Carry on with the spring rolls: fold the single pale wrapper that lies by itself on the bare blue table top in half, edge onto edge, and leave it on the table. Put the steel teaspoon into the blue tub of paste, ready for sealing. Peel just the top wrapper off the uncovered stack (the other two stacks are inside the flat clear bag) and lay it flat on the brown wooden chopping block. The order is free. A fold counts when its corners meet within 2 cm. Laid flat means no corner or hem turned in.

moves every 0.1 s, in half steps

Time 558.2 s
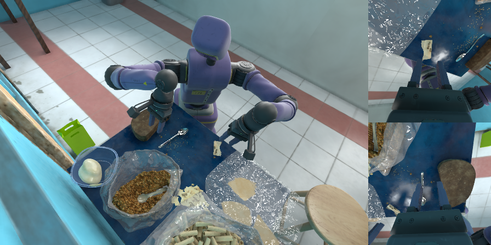C555 R486640342481596479426500567030e452616379 L549646336466594502408466520030e603627367

hold
hold
hold
hold
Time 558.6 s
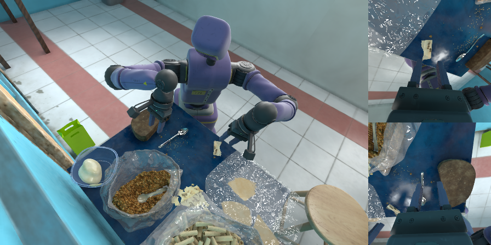C555 R486640342481596479426500567030e451616379 L549646336466594502408466520030e603627367

hold
hold
hold
hold
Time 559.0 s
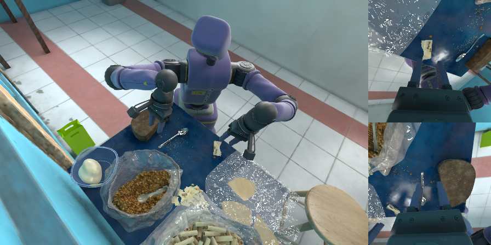C555 R486640342481596479426500567030e451616379 L549646336466594502408466520030e603627367

hold
hold
hold
hold
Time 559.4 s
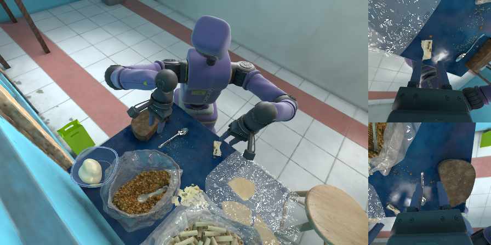C555 R486640342481596479426500567030e452616379 L549646336466594502408466520030e603627367

hold
hold
hold
hold
